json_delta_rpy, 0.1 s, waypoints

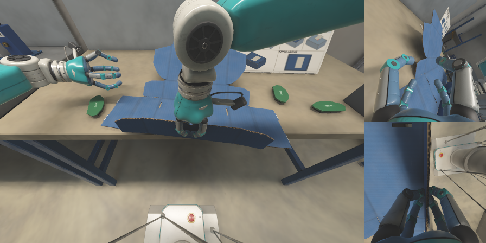R 342 -23 843, 1 0 -100, -60 80 -1, 1, tips 0 -6 122, 8 0 123, 0 8 122, -6 0 124. L 554 228 893, 40 -89 -21, 27 -10 96, 59, tips 0 36 123, 37 0 123, 0 -36 123, -37 0 123. Base. Head 0 50. Camera 153 0 1105, 64 0 -77, 0 -100 0

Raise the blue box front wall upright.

{"right": {"position": {"x": -13.7, "y": -6.4, "z": -0.3}, "rotation": {"roll": 0.0, "pitch": 0.0, "yaw": 5.0}, "grip": 0.00, "thumb": {"thumb_x": 0.0, "thumb_y": 23.0, "thumb_z": -18.2}, "index": {"index_x": -33.3, "index_y": 0.0, "index_z": -29.7}, "middle": {"middle_x": -1.0, "middle_y": -32.0, "middle_z": -28.0}, "ring": {"ring_x": 35.9, "ring_y": 0.0, "ring_z": -34.9}}, "left": {"position": {"x": 0.8, "y": -0.4, "z": 0.1}, "rotation": {"roll": 0.2, "pitch": -0.1, "yaw": 0.0}, "thumb": {"thumb_x": 0.0, "thumb_y": 0.1, "thumb_z": 0.1}, "index": {"index_x": 0.5, "index_y": 0.0, "index_z": 0.2}, "middle": {"middle_x": 0.0, "middle_y": -0.4, "middle_z": 0.2}, "ring": {"ring_x": 0.2, "ring_y": 0.0, "ring_z": 0.1}}, "head": {"pan": -0.2, "tilt": -0.6}}
